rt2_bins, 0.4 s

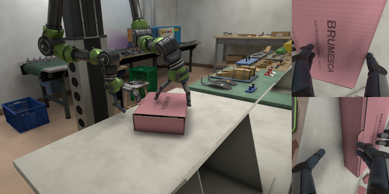R 342 -156 860, 58 24 -78, 72 30 62, 79, tips 0 -48 146, 12 48 146, -12 48 147. L 524 -75 893, -18 -7 -98, 91 37 -19, 126, tips 0 75 146, 12 -74 147, -12 -74 147. Base. Camera 924 -817 1213, -56 76 -34, 81 58 -4

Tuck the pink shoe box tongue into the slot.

0 131 129 127 128 128 128 101 128 128 128 128 128 128 128 128 128 128 128 128 128 128 128 1 128 128 128 128 128 128 128 128 128 128 128 128
